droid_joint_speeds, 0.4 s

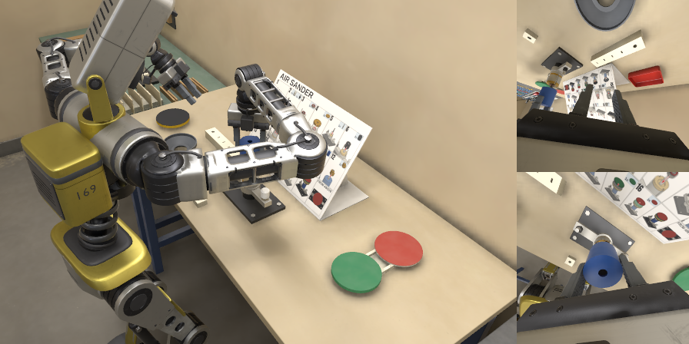R joints 91 34 -79 110 95 -101 40, 394 -102 191, 0 0 -100, 59 -81 0, 58. L joints 87 75 -82 117 105 -57 160, 440 209 203, 33 -55 -76, 86 51 0, 36. Torso joints 435. Base. Camera -330 -886 934, 55 57 -62, 72 -69 0

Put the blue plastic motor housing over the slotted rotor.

[-0.12, 0.02, -0.06, 0.04, -0.14, 0.09, -0.37, 0.56, 0.00, 0.00, 0.00, 0.00, 0.00, 0.00, 0.00, 0.67, 0.000, 0.000, 0.000, 0.000]
